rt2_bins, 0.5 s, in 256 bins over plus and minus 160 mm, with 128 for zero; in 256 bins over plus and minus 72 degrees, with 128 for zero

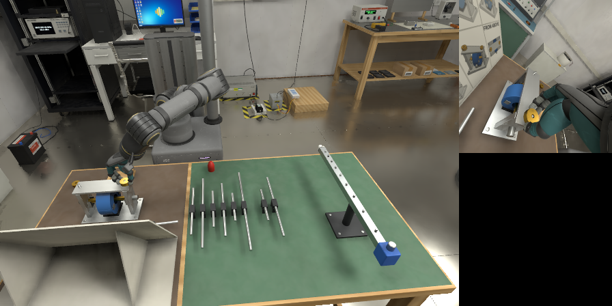R 446 -111 132, 0 0 -100, -39 -92 0, 22, tips 9 22 104, 18 56 105, 3 57 105. Base. Camera 1022 160 637, -80 5 -60, 9 100 -2

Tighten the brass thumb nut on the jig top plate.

0 128 129 128 129 128 183 153 128 121 129 128 135 128 128 133 128 128 128 128
